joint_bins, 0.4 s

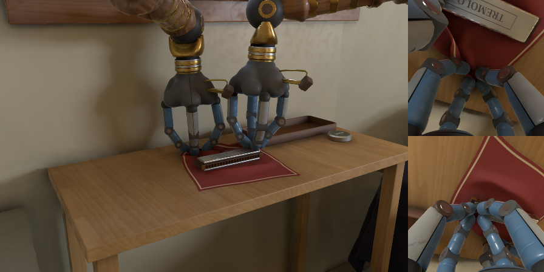R joints -2 35 -82 72 37 -76 -9, 461 210 804, -2 6 -100, 10 99 6, 10, tips 0 -14 179, 16 0 179, 0 16 179, -15 0 179. L joints -94 -34 69 90 35 -77 16, 521 341 779, 2 -5 -100, -100 9 -2, 7, tips 0 12 179, 27 0 179, 0 -15 180, -16 -1 178. Torso joints 578. Base. Camera -301 459 1059, 94 -16 -29, -18 -98 -1

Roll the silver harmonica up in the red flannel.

128 128 128 128 128 128 128 19 128 126 128 128 128 128 128 128 128 128 128 128 129 128 128 128 130 129 127 0 128 127 128 128 128 128 127 133 128 127 128 128 128 128 128 128
